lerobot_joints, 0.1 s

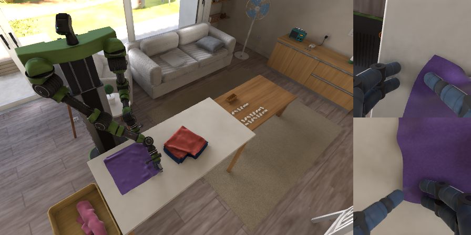R joints -41 41 28 -71 -40 -91, 665 154 803, 37 -4 -93, -93 3 -37, 20, tips 0 -19 145, 12 18 147, -12 18 147. L joints -22 -31 121 -24 -54 -143, 325 167 801, 3 1 -100, 99 12 3, 30, tips 0 24 146, 12 -23 146, -12 -23 147. Torso joints 658. Base. Camera 1217 -205 2140, -49 45 -75, 62 78 5
{"right_j1.pos": -41.1, "right_j2.pos": 40.9, "right_j3.pos": 28.1, "right_j4.pos": -70.8, "right_j5.pos": -40.5, "right_j6.pos": -91.2, "right_grip.pos": 16, "right_thumb_x.pos": 0.0, "right_thumb_y.pos": -19.2, "right_thumb_z.pos": 145.2, "right_index_x.pos": 11.5, "right_index_y.pos": 18.2, "right_index_z.pos": 146.5, "right_middle_x.pos": -11.5, "right_middle_y.pos": 17.6, "right_middle_z.pos": 146.6, "left_j1.pos": -22.0, "left_j2.pos": -31.1, "left_j3.pos": 121.1, "left_j4.pos": -23.9, "left_j5.pos": -54.4, "left_j6.pos": -143.3, "left_grip.pos": 24, "left_thumb_x.pos": 0.0, "left_thumb_y.pos": 24.5, "left_thumb_z.pos": 145.5, "left_index_x.pos": 11.5, "left_index_y.pos": -22.7, "left_index_z.pos": 146.4, "left_middle_x.pos": -11.5, "left_middle_y.pos": -23.1, "left_middle_z.pos": 146.5, "t1.pos": 657.8, "forward.pos": 0.0, "left.pos": 0.0, "turn_left.pos": 0.0}

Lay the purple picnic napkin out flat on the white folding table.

{"right_j1.pos": -41.1, "right_j2.pos": 41.0, "right_j3.pos": 27.6, "right_j4.pos": -71.2, "right_j5.pos": -40.5, "right_j6.pos": -90.8, "right_grip.pos": 18, "right_thumb_x.pos": 0.0, "right_thumb_y.pos": -20.1, "right_thumb_z.pos": 145.0, "right_index_x.pos": 11.5, "right_index_y.pos": 18.5, "right_index_z.pos": 146.1, "right_middle_x.pos": -11.5, "right_middle_y.pos": 20.5, "right_middle_z.pos": 147.7, "left_j1.pos": -23.0, "left_j2.pos": -32.7, "left_j3.pos": 121.8, "left_j4.pos": -24.9, "left_j5.pos": -53.9, "left_j6.pos": -141.7, "left_grip.pos": 24, "left_thumb_x.pos": 0.0, "left_thumb_y.pos": 24.6, "left_thumb_z.pos": 145.5, "left_index_x.pos": 11.5, "left_index_y.pos": -22.5, "left_index_z.pos": 146.5, "left_middle_x.pos": -11.5, "left_middle_y.pos": -23.3, "left_middle_z.pos": 146.4, "t1.pos": 657.7, "forward.pos": 0.1, "left.pos": -0.2, "turn_left.pos": 0.0}
